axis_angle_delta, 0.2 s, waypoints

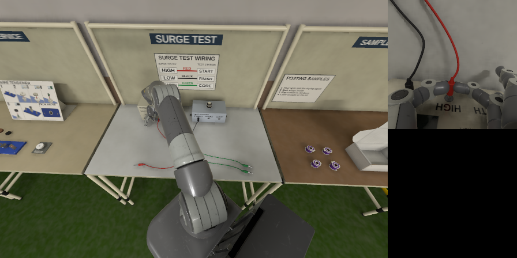R 752 -275 43, 9 -8 -99, 67 74 0, 6, tips 0 -18 157, 30 95 176, 0 11 159, -30 103 173. Base. Head -45 50. Camera -6 102 895, 46 -45 -77, -71 -71 0

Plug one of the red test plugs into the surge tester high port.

position: 0.1 0.0 0.0; rotation: -0.09 -0.27 0.96 0.2; gripper: 0.0; thumb: 0.0 0.9 -0.4; index: 0.0 0.1 0.0; middle: 0.0 -1.4 -0.7; ring: 0.0 0.4 -0.2
base: 0.0 0.0 0.0
head: 0.1 0.0
